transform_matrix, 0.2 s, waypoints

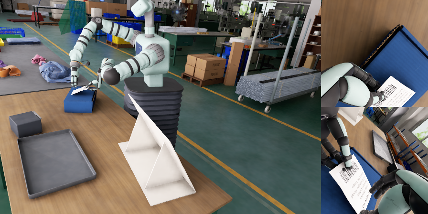R 512 27 925, 0 5 -100, 24 97 5, 32, tips 13 17 104, 18 62 105, 4 62 105. L 440 63 922, 92 -16 -36, 35 -7 93, 0, tips 14 -36 104, 19 -43 105, 4 -44 105. Base. Camera 479 1553 1462, -32 -86 -40, -95 30 10
right matrix: -0.972 0.237 0.002 0.512 0.236 0.970 0.050 0.027 0.010 0.049 -0.999 0.925; gripper: 0.032; thumb: 0.013 0.017 0.104; index: 0.018 0.062 0.105; middle: 0.004 0.062 0.105
left matrix: 0.173 0.350 0.921 0.440 0.985 -0.065 -0.160 0.063 0.004 0.935 -0.356 0.922; gripper: 0.000; thumb: 0.014 -0.036 0.104; index: 0.019 -0.043 0.105; middle: 0.004 -0.044 0.105
base: 0.000 0.000 0.000

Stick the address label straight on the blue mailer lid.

right matrix: -0.976 0.220 -0.001 0.514 0.220 0.975 0.038 0.038 0.009 0.037 -0.999 0.921; gripper: 0.033
left matrix: 0.173 0.363 0.916 0.437 0.985 -0.070 -0.158 0.063 0.006 0.929 -0.370 0.917; thumb: 0.018 -0.056 0.094; index: 0.017 -0.030 0.099; middle: 0.004 -0.037 0.101
